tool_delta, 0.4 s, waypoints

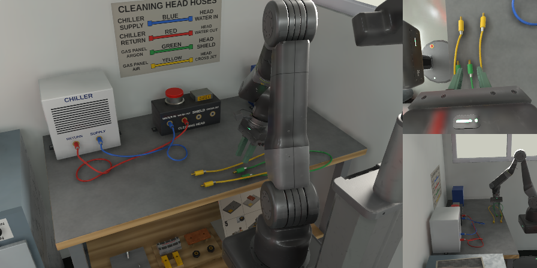R 144 733 988, -34 93 -16, -43 0 90, 34. Base. Camera 802, 0 54 84, 100 0 0

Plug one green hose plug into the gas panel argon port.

R484500538501499499493 B500500500
